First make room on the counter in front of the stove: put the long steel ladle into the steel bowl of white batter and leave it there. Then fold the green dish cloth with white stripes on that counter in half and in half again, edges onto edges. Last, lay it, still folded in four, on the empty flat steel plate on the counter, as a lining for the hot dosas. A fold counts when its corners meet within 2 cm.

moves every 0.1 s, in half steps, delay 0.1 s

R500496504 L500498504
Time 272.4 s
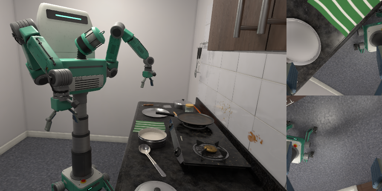C513 R413588447500600500437500423116e356486490 L509577646500600500436500423116e448468627

B500501504
B501503514
R500496504 B503506526
B504510539
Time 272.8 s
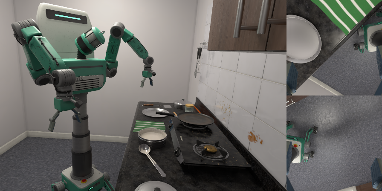C513 R418588449500600500439501421116e359486490 L508577650500600500439500421116e448468629

B504513551
L504502508 B505515560
B505517567
B505518572
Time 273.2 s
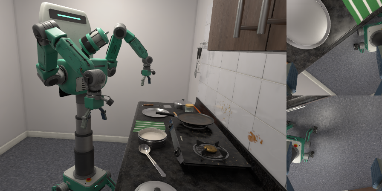C513 R450588461500600500453500412116e382486492 L506577675500600500452500412116e450468643

B506518574
B506518574
B505517571
B505516566
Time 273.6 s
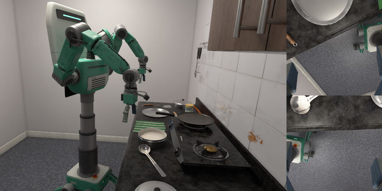C513 R489588487500600500473500404116e415486501 L496577707500600500473500404116e448468663

B505514558
B504512548
B503509537
B502506524
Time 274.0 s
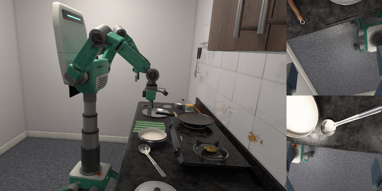C513 R513588511500600500490500401116e440486513 L484577729500600500489500401116e443468678

B501502511
hold
hold
hold
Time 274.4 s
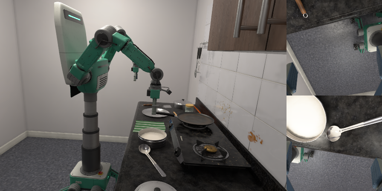C513 R517588515500600500493500400116e446486517 L481577733500600500493500400116e441468681

hold
hold
hold
hold
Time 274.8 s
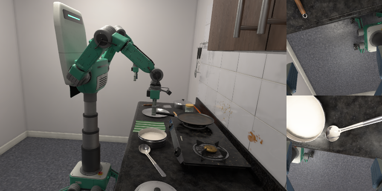C513 R517588514500600500493500400116e446486516 L481577732500600500492500400116e442468681

hold
hold
R499514484500514500492
R502530466500530500485
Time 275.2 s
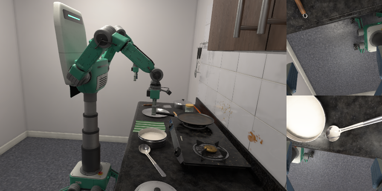C513 R517588514500600500491500400116e446486517 L481577733500600500492500400116e442468681

R504538458500534500500
R504536458500534500479
R502536458500534500500
R502536458498534498492
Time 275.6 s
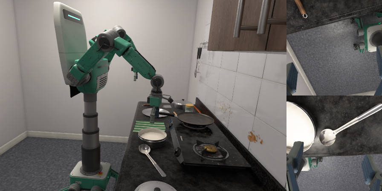C513 R519597505499600501466500406093e450491515 L481577732500600500492500400116e442468681

R502536458498534498500
R502536460500534500492
R502536460500534500500
R504536460498534500492
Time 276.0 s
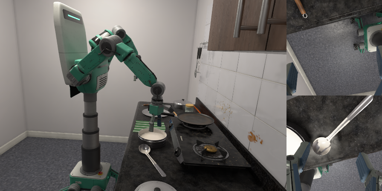C513 R520606495499600501443500418078e454498513 L481577732500600500492500400116e442468681

R502536458498534500500
R502536460498534498492
R502540460500534498500
R502546460500534500492
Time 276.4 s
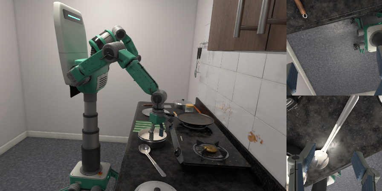C513 R521615486500600500423500436062e458506511 L481577732500600500492500400116e442468681

R504558460498534500500
R504570464498532498500
R502582474500522498500
R499588486500512498500
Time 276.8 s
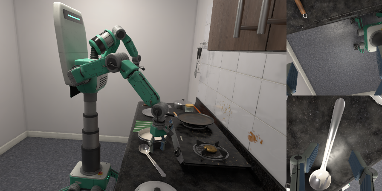C513 R522630477499600500410500456055e463518508 L481577732500600500492500400116e442468681

R498580496
R498562502498500500497
R498530504
hold
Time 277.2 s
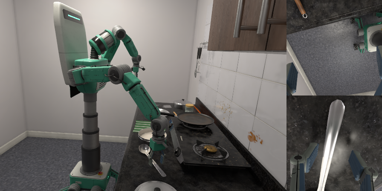C513 R522646476499600500409499459055e467533507 L481577732500600500492500400116e442468682

R498494504500500498500
hold
hold
hold
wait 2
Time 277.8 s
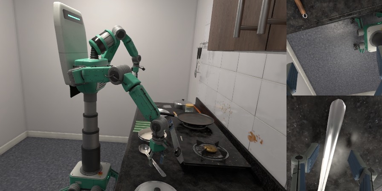C513 R522647476500600500409500459052e467534507 L481577732500600500492500400116e442468682

R496492506
hold
R498492504
hold
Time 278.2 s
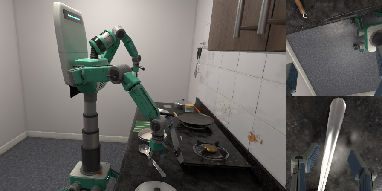C513 R522646476500600500409500459052e467533507 L481577732500600500492500400116e442468682

hold
hold
R498498504
R500502504
R502506506
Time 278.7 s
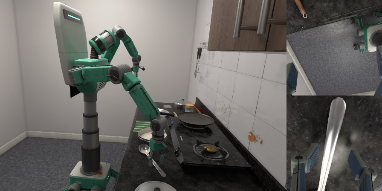C513 R522646476500600500409500459052e467533507 L481577732500600500492500400116e442468682

R502506506
R502504506
R502504506500498498500
R502506506
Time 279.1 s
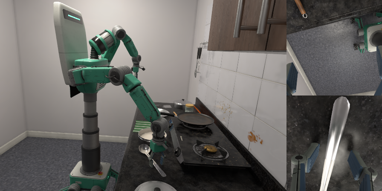C513 R523648477500600500409500459052e468536507 L481577732500600500492500400116e442468682

R500506504
R498506504
R498506502
R498508502
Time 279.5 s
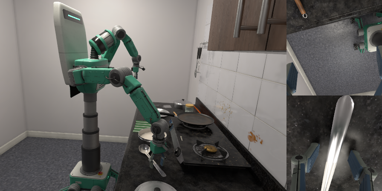C513 R523651478500600500409500459052e468537507 L481577732500600500492500400116e442468682

R498508502
R498506504
R498496502
hold
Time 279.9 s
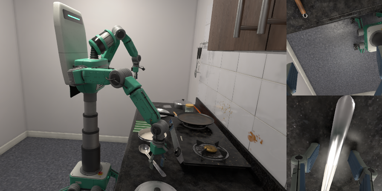C513 R523652478500600500409500459052e468539508 L481577733500600500492500400116e442468682

R498496502
hold
hold
hold
R498496502500500500460
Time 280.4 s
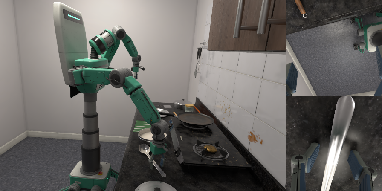C513 R523652478500600500409500459052e468539507 L481577732500600500492500400116e442468681

R498496502500500500460
R498496504500500500460
hold
hold
R498498502498500500465
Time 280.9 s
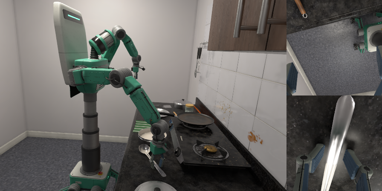C513 R523652478500600500409501459023e468539507 L481577732500600500492500400116e442468681

hold
hold
R498486502500500500500
R498468502
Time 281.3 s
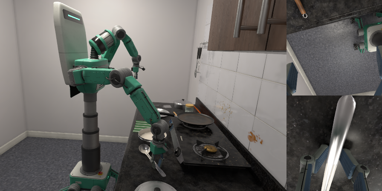C513 R523652478500600500409500459022e468539508 L481577732500600500492500400116e442468681

R498440502
R498410502
R498402504
R498412504
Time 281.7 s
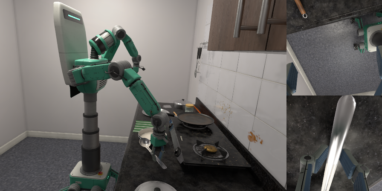C513 R523638478501600500409501459022e467529508 L481577732500600500492500400116e442468681

R498440502
hold
R498494502
R498496502
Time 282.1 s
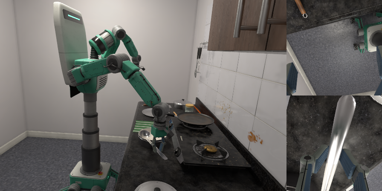C513 R523628478500600500409500459022e464520509 L481577733500600500492500400116e442468682

hold
R499490520498504500500
R501486554496512498500
R503482584494518498500
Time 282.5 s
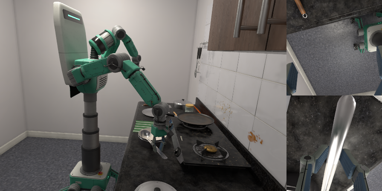C513 R524628481501600499408500461022e465519510 L481577732500600500492500400116e442468681

R502480598492522500500
R502480602490522497500
R502482598488520497500
R499492584482516497500
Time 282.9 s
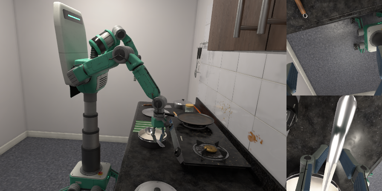C513 R525624501502600492403500476022e469509527 L481577733500600500492500400116e442468682

R496502564474510495500
R495510548470506494500
R494516534470502494500
R495518522474500496500
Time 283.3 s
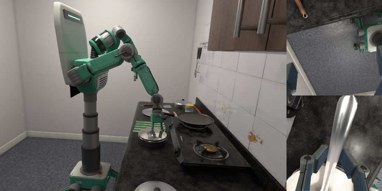C513 R525626514505596472401500484021e474507553 L481577733500600500492500400116e442468681

R495518514480500497500
R495516510486500497500
R496518506490498499500
R498514504492500500525
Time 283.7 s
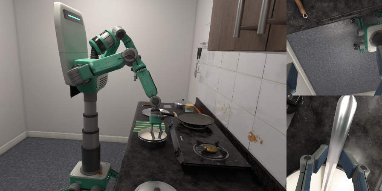C513 R524630517507591459401500483022e476514570 L481577733500600500492500400116e442468681

R498506502496500498500
hold
hold
hold
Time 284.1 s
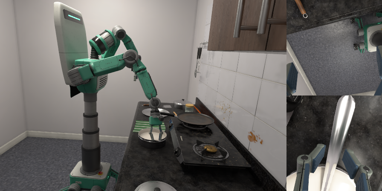C513 R524632518508590457401500483044e476517573 L481577733500600500492500400116e442468681

hold
hold
hold
hold
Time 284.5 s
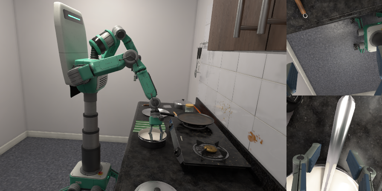C513 R524632518508590457401500483047e476517573 L481577733500600500492500400116e442468681

hold
R498498496
hold
hold
hold
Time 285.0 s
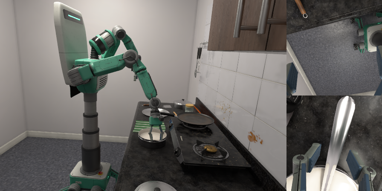C513 R524632517508590457401500483047e477517573 L481577733500600500492500400116e442468681

R495474512502496502500 L518510467500500500493
R491448525502490502500 L540524432500500500485
R482438539504484504500 L549532417e521518475
R471444552506480506500 L551532415500500500481e516508499
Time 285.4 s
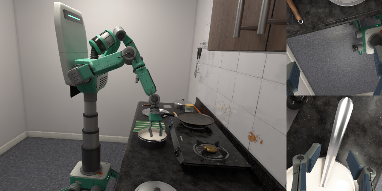C513 R523625521509590458402499478047e474512574 L487581724499600500493500400103e444470677

R458460564508476508500 L551532415e519508511
R448476571508472508500 L551532415498500498492e525510513
R444486573508472508500 L553532413e531514512
R444488571508472508500e470460502 L555532413498502498491e536522506
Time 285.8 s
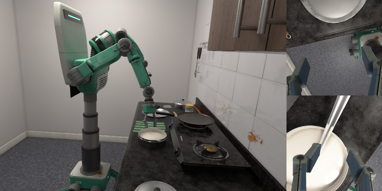C513 R514618536511593465409496459047e466499578 L499589705499600500493500400084e447472677

R444490571508472508500e473460490 L553532413e540528498
R446490571510472509500e475464487 L551532413500500498491e544532499
R450492571510472509500e479470489 L553532413e546536497
R452494573507472510497e483476489 L553532413498500498492e547542491
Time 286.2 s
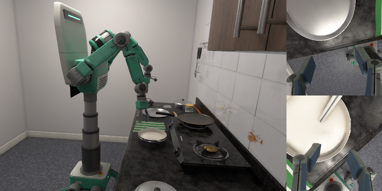C513 R502616551513595472420493441047e459490580 L511597686499600501492501400067e455477677

R458498574507472510500e487482489 L553532415e549546491
R462502574510472509500e492490494 L553532415498500500491e550550493
R466506576510472509500e498496494 L553532415e549554489
R472510576508472508497e506504492 L553532415500500498492e549558489
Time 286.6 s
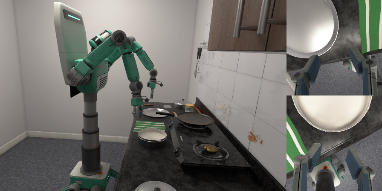C513 R493616568511597480435492424044e454485580 L523604668499600500492500400051e464486674

R478514577508472508500 L551534413e550564495
R481518579510472509497 L551534413498502498492e550570497
R485524579510470509500 L551534415e548578493
R489526580508470508500e533532490 L547536415500500498495e545586485
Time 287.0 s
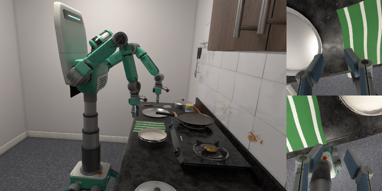C513 R489620585509599488454493412038e455487581 L535612649499600500491500400036e474499672

R495528580508472508500 L539542414e539592482
R497530580510472509494 L533546412e537602482
R497532580510472509500 L523552413e527606480
R497530578508472506500 L511554416498500498500e522610471
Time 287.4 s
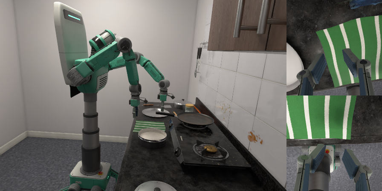C513 R488627603504600495475496403032e461494581 L544622629499600501492501400031e483518668

R496526568508476506500 L502550426e510602471
R497520554506482504500 L501540444e501588476
R498510532504490502500 L498522468
hold
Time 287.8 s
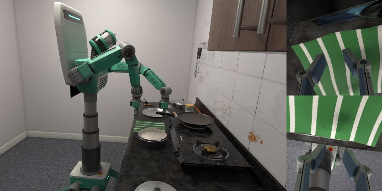C513 R488633616500600499491499400032e467503583 L545633615499600500492500400031e485538662

hold
R496496500
hold
hold
hold
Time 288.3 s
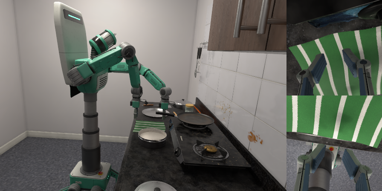C513 R488633617500600500491500400032e468504583 L545633615500600500492500400031e485540661

L496494502
hold
L496494502
hold
hold
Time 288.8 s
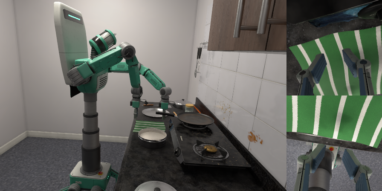C513 R488633617500600500491500400032e468504583 L545633615500600500492500400031e485539662

R502524500500498500500e518532493 L498524498
R506550502e533558490 L500552496
R510564501e539572486 L502566494
R510560501e535568484 L504560494500498500500
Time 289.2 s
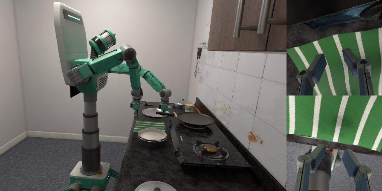C513 R489639617500600500492500400032e471509582 L545639614500600500491500400031e485546661

R504546500e527556482 L498548496
R500530500500498498500e519542483 L496532500
R498520500e515532485 L496520502
R498516502e511526489 L494516502
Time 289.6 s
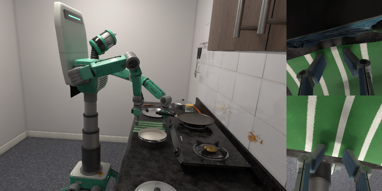C513 R491650617500600500493500400032e476521580 L546650613499600500492500400031e482561658

R498508502e506516492
R498508500500500500497e504512494
R500508500500500500490e504512496 L494506504500500500490
L494506504500500500490
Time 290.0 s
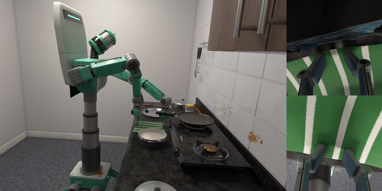C513 R491651617500600500493500400032e477523579 L547651613500600500492500400031e481565657

L494506504500500500490
R498506498500500500490
R498506498500500500490 L494506504500500502490
R496506500500500500491 L492506504500500502490
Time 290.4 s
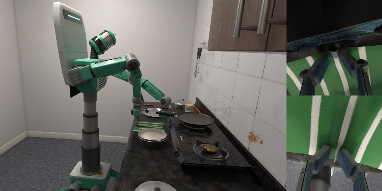C513 R491652617501600500493500400015e477523578 L547651613501600500492500400021e481564657

R496506500500500500492 L492506504500500502490
R498506500500500502495 L492506504500500502490
R498506500 L492506504500500500490
R498506498500500500500 L494506504500500500494
